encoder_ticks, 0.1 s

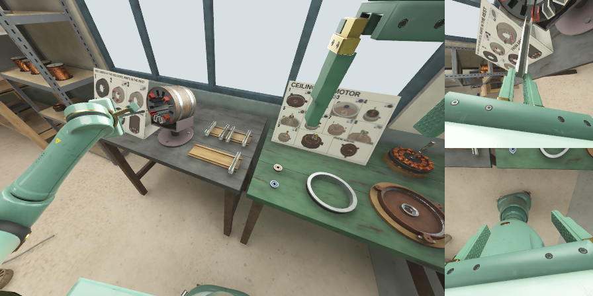R joints 137 35 -80 111 -97 135 -145, 323 -128 437, 0 0 -100, 0 -100 0, 110. L joints 28 51 -8 122 42 -103 -8, 549 459 236, 76 47 -45, -40 -22 -89, 15. Torso joints 311. Base. Camera 157 14 530, 70 12 -70, 16 -99 0
3608,2444,1143,3306,941,3585,396,110,2369,2628,1962,3432,2521,877,1960,15,311,0,0,2048

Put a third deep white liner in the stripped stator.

3608,2444,1142,3305,941,3586,395,110,2418,2622,1911,3348,2458,972,1905,0,311,0,0,2048
